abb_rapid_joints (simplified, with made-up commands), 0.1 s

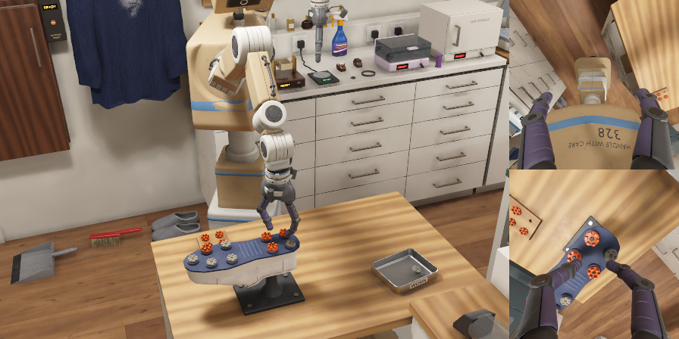R joints 151 43 126 90 4 39 143, 215 -677 1013, 0 -1 -100, 91 -42 0, 36, tips 0 -27 146, 0 26 146. L joints 162 -16 -119 78 -41 76 -68, 283 -28 1268, 0 0 -100, 0 -100 0, 126, tips 0 75 146, 0 -74 147. Torso joints 560. Base. Camera 361 -1873 1880, -14 86 -50, 99 14 -4
T_ROB_R: MoveAbsJ [151.5,42.6,125.6,90.2,3.6,39.4,142.7], v10, fine, tool0;
T_ROB_R: g_MoveTo 36.1;
T_ROB_R: Set_thumb [0.0,-26.6,146.2];
T_ROB_R: Set_index [0.0,26.2,146.3];
T_ROB_L: MoveAbsJ [162.0,-15.6,-119.2,77.9,-40.5,76.4,-68.2], v10, fine, tool0;
T_ROB_L: g_MoveTo 126.1;
T_ROB_L: Set_thumb [0.0,74.6,146.0];
T_ROB_L: Set_index [0.0,-74.1,146.5];
Set_torso [559.9];
Set_base [0.0,0.0,0.0];

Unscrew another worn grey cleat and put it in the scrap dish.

T_ROB_R: MoveAbsJ [148.4,43.5,128.6,85.6,4.1,41.9,142.0], v200, fine, tool0;
T_ROB_R: g_MoveTo 36.4;
T_ROB_R: Set_thumb [0.0,-26.4,146.1];
T_ROB_L: MoveAbsJ [162.1,-15.6,-119.2,77.9,-40.6,76.4,-68.2], v10, fine, tool0;
